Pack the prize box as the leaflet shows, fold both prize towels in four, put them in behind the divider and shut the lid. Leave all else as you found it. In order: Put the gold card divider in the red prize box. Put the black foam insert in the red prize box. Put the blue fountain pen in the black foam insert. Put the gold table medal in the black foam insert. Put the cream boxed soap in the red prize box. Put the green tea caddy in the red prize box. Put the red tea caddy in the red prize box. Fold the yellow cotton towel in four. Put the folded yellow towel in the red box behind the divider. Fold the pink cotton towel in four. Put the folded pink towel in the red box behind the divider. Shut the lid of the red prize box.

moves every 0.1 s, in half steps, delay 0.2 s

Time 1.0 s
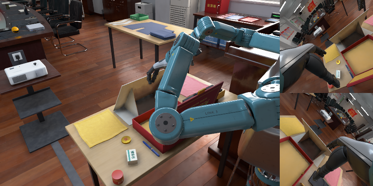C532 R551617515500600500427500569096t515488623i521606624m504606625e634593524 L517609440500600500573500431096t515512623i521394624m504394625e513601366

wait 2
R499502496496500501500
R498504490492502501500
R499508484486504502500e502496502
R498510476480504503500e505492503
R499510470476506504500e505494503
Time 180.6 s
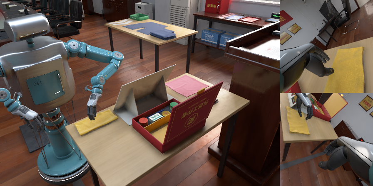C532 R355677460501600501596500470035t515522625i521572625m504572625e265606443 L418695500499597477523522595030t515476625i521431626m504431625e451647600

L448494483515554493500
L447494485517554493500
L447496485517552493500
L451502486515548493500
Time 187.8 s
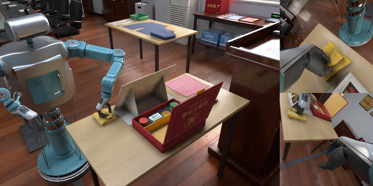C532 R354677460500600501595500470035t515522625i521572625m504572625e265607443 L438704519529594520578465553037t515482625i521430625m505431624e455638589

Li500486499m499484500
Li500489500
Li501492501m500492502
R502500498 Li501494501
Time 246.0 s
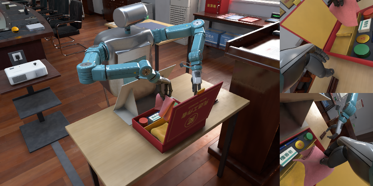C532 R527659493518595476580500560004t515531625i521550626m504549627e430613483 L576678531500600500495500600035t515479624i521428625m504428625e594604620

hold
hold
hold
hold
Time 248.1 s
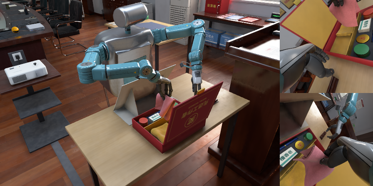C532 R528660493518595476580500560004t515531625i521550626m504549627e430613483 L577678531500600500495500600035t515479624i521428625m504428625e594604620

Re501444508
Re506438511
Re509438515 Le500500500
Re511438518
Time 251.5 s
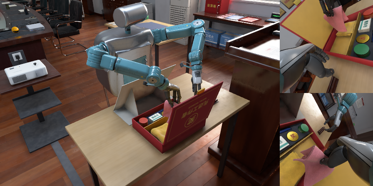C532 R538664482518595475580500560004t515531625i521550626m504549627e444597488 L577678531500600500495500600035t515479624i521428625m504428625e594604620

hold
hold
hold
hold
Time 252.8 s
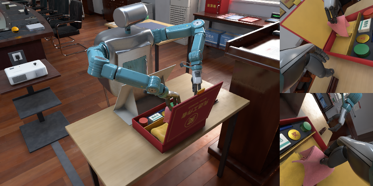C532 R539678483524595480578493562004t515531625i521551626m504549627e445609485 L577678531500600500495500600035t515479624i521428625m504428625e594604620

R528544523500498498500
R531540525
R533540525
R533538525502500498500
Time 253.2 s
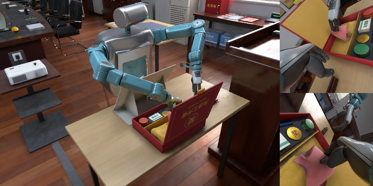C532 R545688488525595481578492562004t515531625i521551626m504550627e451616487 L577678531500600500495500600035t515479624i521428625m504428625e595604620

R531536525
R530534523502500498500
R530532521502500498500e529526515
R528530522501498496500e527526516
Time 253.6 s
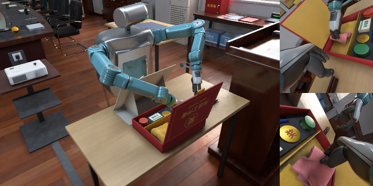C532 R552695493526595481578491562004t515531625i521551626m504550627e458622489 L577678530500600500495500600035t515479624i521428625m504428625e594604620

R526528522503498495500
R526526520503498495500
R523524516
R514514510
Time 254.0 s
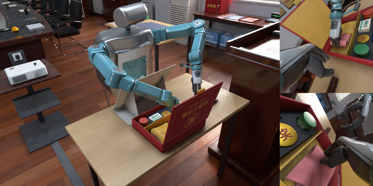C532 R558701497528595484577488563004t515531625i521551626m504550627e463628493 L577678531500600500495500600035t515479624i521428625m504428625e594604620

R505504503500500498500
hold
hold
hold
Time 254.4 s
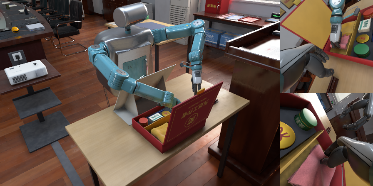C532 R560703498529594484577487563004t515531625i521551626m504550627e465630494 L577678531500600500495500600035t515479624i521428625m504428625e594604620

hold
R500500502
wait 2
R500500502t504537483i497477488m501488492 L505484515
Rt502518493i499495496m500503497 L510466533
Rt500496499i500516500m501515499 L516458558
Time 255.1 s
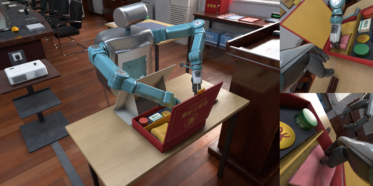C532 R560703499529594484577487563004t515531625i521551626m503550627e465630494 L577677532500600500495500600035t515479624i521428625m504428625e595604621

Rt500486500i500522500m500522500 L521466574
Rt500483500i499522498m501517498 L524494581e504528595
R500496500t500487500i499514499m501514499 L524524577
R500478500i500504500m501506500 L518536560
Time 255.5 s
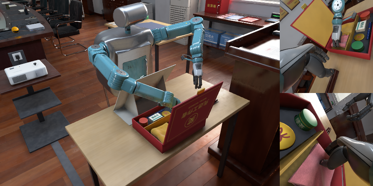C532 R560703499530594484576487563034t515522624i521572626m503570625e465630494 L581671546500600500495500600035t515479624i521428625m504428625e595605639

R500454500t500496500i500499501m500502501 L511532539
R500434498502502500500t500501500 L503520518
R501422496502504502500e493438495
R500414490507510503500i500499500e493428497
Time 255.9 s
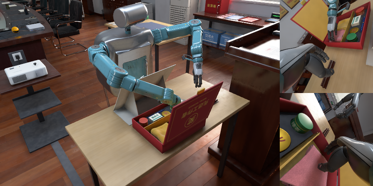C532 R560695499530594484577487563046t515515624i521576626m504576625e463624492 L584677555500600500495500600035t515479624i521428625m504428625e595610648

R500408488511520504500e489430498
R501404480515530505500 L500500502
R502398475517536505500
R499398472519540505500
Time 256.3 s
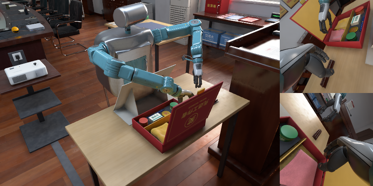C532 R560676496525596487585485551043t515517624i521575626m504576625e461609492 L584677555500600500495500600035t515479624i521428625m504428625e595610648

R499398472519540507500e486434513
R499398472519540507500e488442514
R499400470519540505500e491446516
R498402466519542505500e493452517
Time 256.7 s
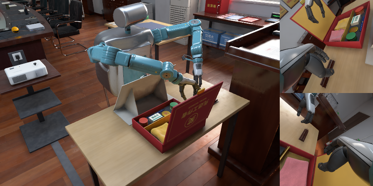C532 R559654490518598494596484522043t515517624i521575626m504576625e459595494 L584677555500600500495500600035t515479624i521428625m504428625e595610648

R497408460521544502500e492464514
R496422454522546498500e490466514
R495438448523548494500e489476508
R495454446523550492500e490484504
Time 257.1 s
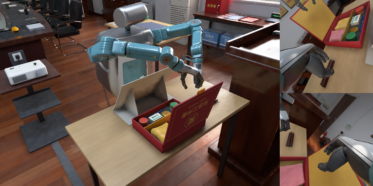C532 R559635483516599504598484488043t515517624i521575626m504576625e457586497 L584677555500600500495500600035t515479624i521428625m504428625e595610648

R494466442521550490500e489486504
R494470440520548486500e488490500
R492472441520548486500e490494500
R491474439520550486500e493500497
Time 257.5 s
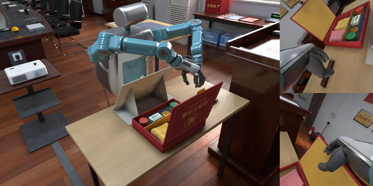C532 R558627471526596512586482452043t515517624i521575626m504576625e455583498 L584677555500600500495500600035t515479624i521428625m504428625e595610648

R492478441520548486500e496500499
R492478443520546486500e500500500
R491478449518544489500e504504499
R495482458515536491500t500501500e506508499
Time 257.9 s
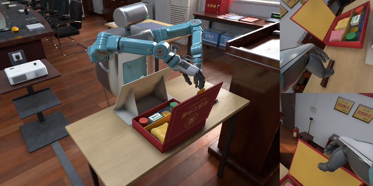C532 R556621459540590515562485423042t515517624i521575626m504574625e454583497 L584677555500600500495500600035t515479624i521428625m504428625e595610648

R497488470511526494500e509502503
R499492484505514495500
hold
hold
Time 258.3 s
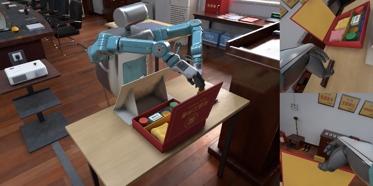C532 R556618452548587514545489411042t515518624i521575626m504575625e455584498 L584677555500600500495500600035t515479624i521428625m504428625e595610648

hold
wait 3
L502500502
hold
hold
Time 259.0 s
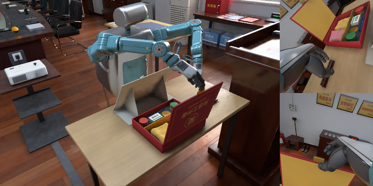C532 R556618452548587513545489411042t515518624i521575626m504575625e455584498 L584677555500600500495500600035t515479624i521428625m504428625e595610648

hold
Rt500504501i500494500m500495500
hold
Rt500504500i500494500m500495500
Rt500505500i500496500m500495500
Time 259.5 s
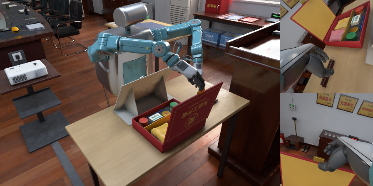C532 R556618452548587513545489411038t515520624i521572626m504573626e455584498 L584677555500600500495500600035t515479624i521428625m504428625e595610648

Rt500505499i500496499m500498499
Rt501515496i500490497m500495498
Rt500501500i500499500m500499500
Rt500507499i500495499m500497500
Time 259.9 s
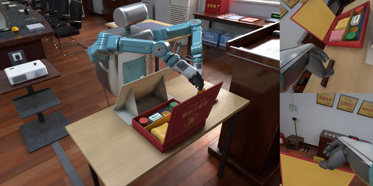C532 R556618452548587513545489411026t516526624i521566625m504568625e455584498 L584677555500600500495500600035t515479624i521428625m504428625e595610648

Rt499495502i500505501m500501501
hold
hold
hold
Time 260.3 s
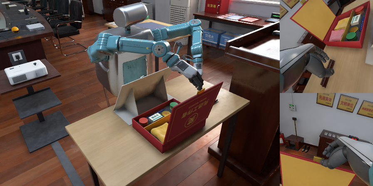C532 R556618452548587513545489411020t516530624i521564625m504566625e455584498 L584677555500600500495500600035t515479624i521428625m504428625e595610648

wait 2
R504506501
R511520502
R515530504
R517534505
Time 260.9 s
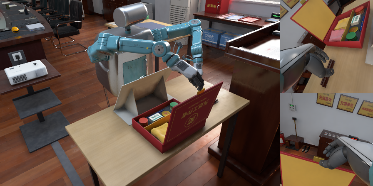C532 R556619452548587513545489411025t515527625i521567625m504567625e456584498 L584677555500600500495500600035t515479624i521428625m504428625e595610648

R517532505
R517530505
R508520509502500498500e497514492
R491506520505498491500e469496487
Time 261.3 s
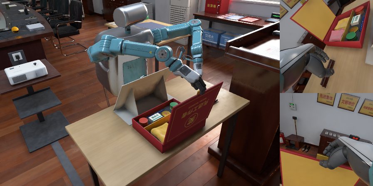C532 R560626453548587513545489411025t515527625i521567625m504567625e459587498 L584677555500600500495500600035t515479624i521428625m504428625e595610648

R471494531507494484500
R459492546510488476500
R451498555514484473500e403500470
R447502560513480471500
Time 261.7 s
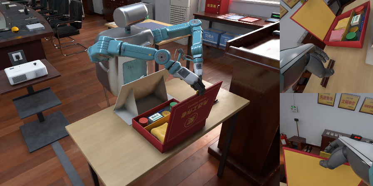C532 R557627458554582518547488412025t515527625i521567625m504567625e448585494 L584677555500600500495500600035t515479624i521428625m504428625e595610648

R450506561511476472500
R452510563509472472500e416548472
R454514561507472472500e424568471
R455520557506470475500e427582474 L500500498
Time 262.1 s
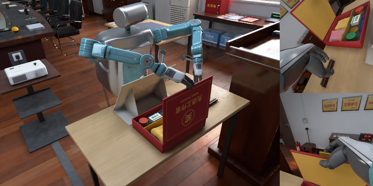C532 R547626471566568533557485419025t515527625i521567625m504567625e429590488 L584677555500600500495500600035t515479624i521428625m504428625e595610648

R459522554504468475500e435608477
R462524551502468477500
R463528547498468478500
R465528545496466478500
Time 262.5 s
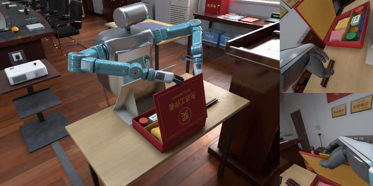C532 R538630484568554550569476432025t515527625i521567625m504567625e416610484 L584677555500600500495500600035t515479624i521428625m504428625e595610648

R465530543495464481500
R466532540493464481500
R470534540491464483500
R472536537491464483500
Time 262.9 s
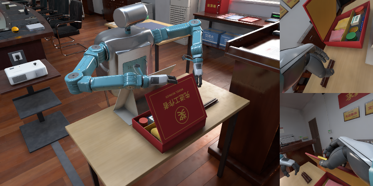C532 R531635494561547564579463451025t515527625i521567625m504567625e412635486 L584677555500600500495500600035t515479624i521428625m504428625e595610648

R476536535489462484500
R477538532489464484500e518542513
R477538532485466486500t500500499e518530509
R476540535480468491500
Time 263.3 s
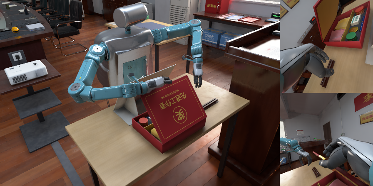C532 R525643502549546574584451475025t515527625i521567625m504567625e414647489 L584677555500600500495500600035t515479624i521428625m504428625e595610648

R474548539476474490500
R471558542475480482500
R467570544472488477500t500501500
R469578542470494477500
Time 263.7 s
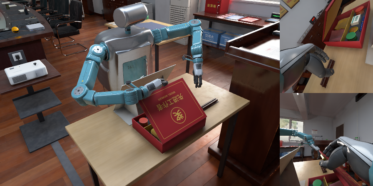C532 R519652510538553576581442500026t515526624i521567625m504567625e414653492 L584677555500600500495500600035t515479624i521428625m504428625e595610648

R470582538470496479500e462530529
R473584531468498479500
R478586528468502479500
R484584523469508483500
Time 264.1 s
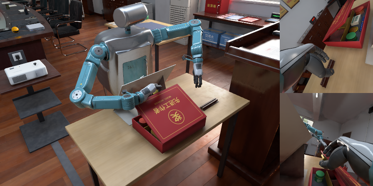C532 R512669518544562565570431518026t515527624i521567625m504567625e406660498 L584677555500600500495500600035t515479624i521428625m504428625e595610648

R491570516473510486500t500501501
R493550509480510489500
R497534505486506492500
R499526504491504495500
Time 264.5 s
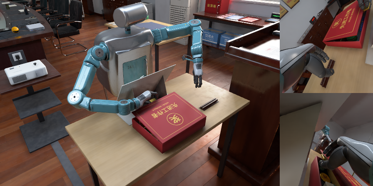C532 R510685521555568549563428529026t515526625i521567625m504567625e401666505 L584677555500600500495500600035t515479624i521428625m504428625e595610648

R498520502493504497500e495504507
R498516502495502497500t500502499e495500505
R498512502495500497500e499502504
R500510500
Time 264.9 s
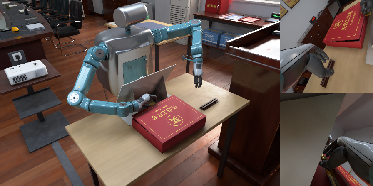C532 R509691522560568542561427532026t515526625i521567625m504567625e399668507 L584677555500600500495500600035t515479624i521428625m504428625e595610648

R500508500498502498500
R500508500498502498500t501501500
R500508502496500499500
R500506500
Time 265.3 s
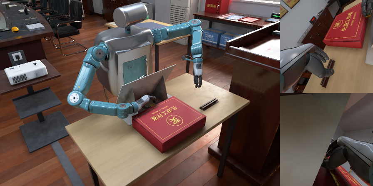C532 R509693522561568540560427533025t515527624i521567625m504567625e399669508 L584677555500600500495500600035t515479624i521428625m504428625e595610648

R500506500498500498500
hold
R500502500
hold
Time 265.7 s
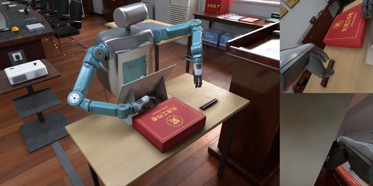C532 R510694522562568539559427534025t515527624i521567625m504567625e399669509 L584677555500600500495500600035t515479624i521428625m504428625e595610648

hold
hold
R487498494t500495500i500505500m500505500
R473496486t500494500
R464492480
